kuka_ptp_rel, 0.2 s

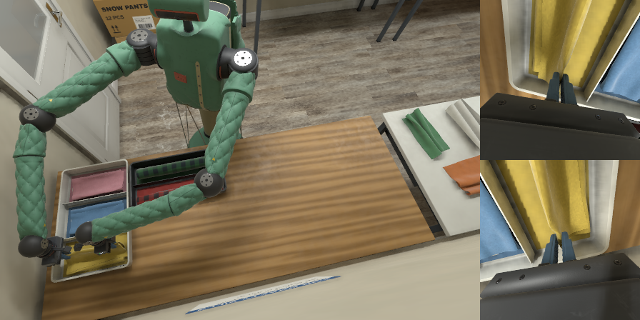R joints 91 32 -111 58 -78 66 -93, 1031 -331 69, 9 4 -100, 88 46 10, 9. L joints 80 4 -89 60 75 -84 -5, 936 -150 71, 8 5 -100, -88 -47 -10, 5. Torso joints 689. Base. Camera 921 440 1272, -42 -11 -90, -26 97 1

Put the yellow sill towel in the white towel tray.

R: PTP_REL {A1 0.02, A2 1.67, A3 -1.10, A4 2.80, A5 -0.24, A6 -2.64, A7 1.00}
R: GRIP(5.6)
L: PTP_REL {A1 -0.37, A2 0.20, A3 -1.25, A4 1.85, A5 -0.61, A6 1.00, A7 2.05}
L: GRIP(0.0)
